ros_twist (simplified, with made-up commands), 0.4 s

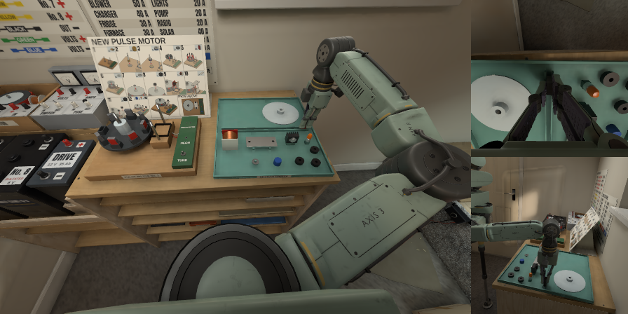R 721 -303 45, 1 0 -100, -100 3 -1, 9. Base. Head -3 52. Camera 232 -4 468, 62 -4 -78, -6 -100 0

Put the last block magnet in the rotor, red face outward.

twist: {linear: {x: -0.001, y: 0.001, z: 0.030}, angular: {x: 0.00, y: 0.00, z: 0.00}}
gripper: {position: 0.000}
cmd_vel: {linear: {x: 0.000, y: 0.000}, angular: {z: 0.000}}
head: {pan: 0.00, tilt: 0.00}
